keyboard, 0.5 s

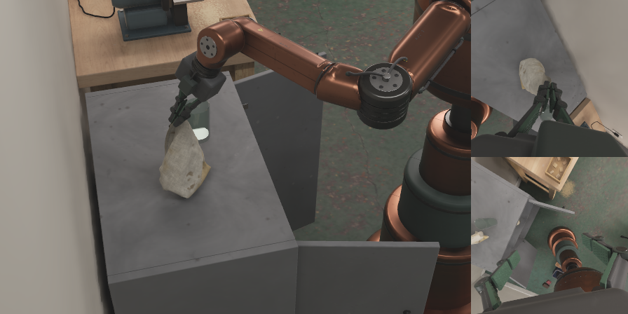R 165 851 1801, 0 100 0, 53 0 85, 138. L -164 1044 1316, -42 89 18, -69 -44 58, 3. Camera 2177, -2 67 75, 100 3 0

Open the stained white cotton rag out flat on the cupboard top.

L> d42 f47 s26 i1 l1 z2
